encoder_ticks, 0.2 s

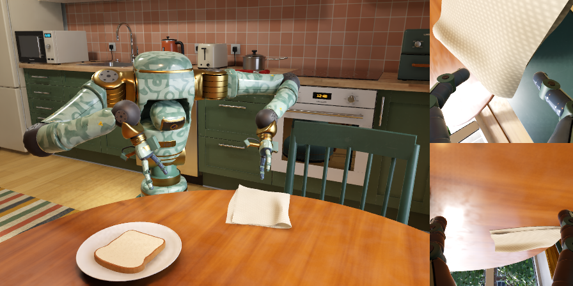R joints 65 46 -53 123 72 -85 -84, 400 -76 82, 21 36 -91, -86 50 0, 83, tips 0 -50 96, 0 50 97. L joints 96 92 -111 139 42 -36 55, 365 229 48, 63 -30 -71, -73 9 -68, 50, tips 0 31 97, 0 -30 97. Torso joints 242. Camera 1219 -195 417, -91 29 -29, 31 95 0
2782,2575,1441,3442,2868,1079,1089,83,0,-50,96,0,50,97,3136,3096,788,3627,2524,1640,2678,50,0,31,97,0,-30,97,242

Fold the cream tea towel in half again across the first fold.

2782,2575,1441,3442,2868,1079,1089,83,0,-50,97,0,50,97,3102,3111,751,3626,2350,1719,2714,50,0,31,96,0,-29,97,242
